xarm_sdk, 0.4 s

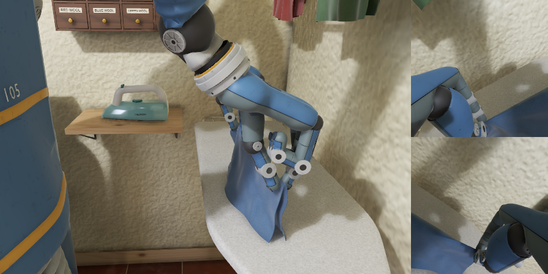R 619 -75 1020, 7 1 -100, 100 4 7, 0, tips 27 73 196, 29 98 199, 11 72 101, -18 69 90. L 622 281 1021, 7 1 -100, -99 -10 -8, 0, tips 26 -52 197, 32 -75 198, 11 -72 101, -19 -69 90. Camera 449 -598 1299, 7 94 -34, 100 -7 1
right.set_servo_cartesian([618.6, -74.9, 1020.5, 175.9, -0.3, 92.2])
right.set_gripper_position(0)
right.move_thumb(27.2, 72.9, 196.1)
right.move_index(29.0, 98.1, 198.7)
right.move_middle(11.3, 71.9, 101.3)
right.move_ring(-18.4, 69.0, 90.3)
left.set_servo_cartesian([621.7, 281.2, 1020.9, -175.7, 0.1, -84.0])
left.set_gripper_position(0)
left.move_thumb(25.6, -52.0, 196.8)
left.move_index(32.0, -74.7, 197.7)
left.move_middle(10.8, -72.3, 101.3)
left.move_ring(-19.0, -68.8, 89.8)

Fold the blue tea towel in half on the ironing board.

right.set_servo_cartesian([556.2, -78.3, 1060.5, 175.4, 0.3, 92.2])
right.set_gripper_position(3)
right.move_thumb(29.0, 92.7, 187.6)
right.move_index(31.8, 76.8, 192.0)
right.move_middle(11.3, 72.1, 101.4)
right.move_ring(-18.4, 68.2, 90.0)
left.set_servo_cartesian([561.7, 279.1, 1058.9, -174.8, 0.1, -87.6])
left.move_thumb(28.7, -75.0, 189.8)
left.move_index(36.1, -54.3, 188.5)
left.move_middle(10.9, -71.6, 101.1)
left.move_ring(-19.2, -68.4, 89.8)
